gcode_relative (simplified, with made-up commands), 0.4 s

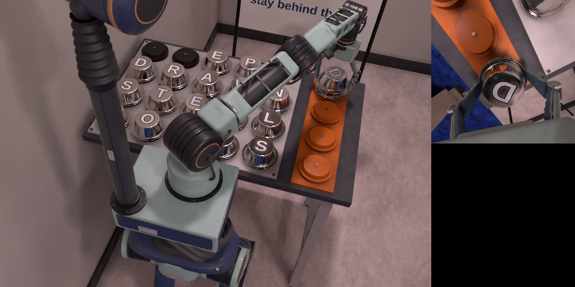R 662 -319 51, 1 -1 -100, 28 96 -1, 115. Base. Camera -604 -212 1127, 62 15 -77, 27 -96 3

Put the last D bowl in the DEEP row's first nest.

G91 G1 X0.1 Y0.2 Z24.9 A0.0 B0.0 C0.0 S107.6
